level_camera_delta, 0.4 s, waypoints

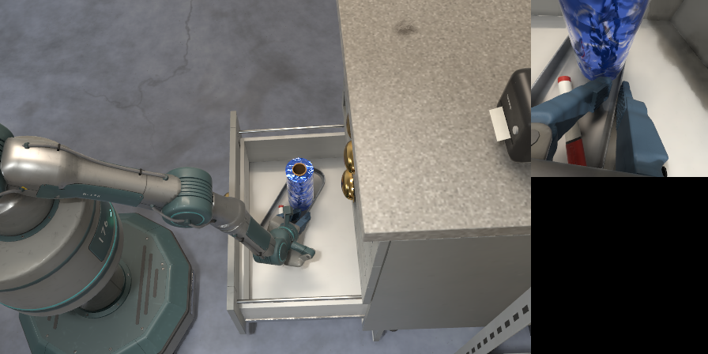R -4 1511 687, 38 64 67, 87 0 -50, 14. Camera 1721, -7 87 48, 100 8 0

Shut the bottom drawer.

R494343489500500500500
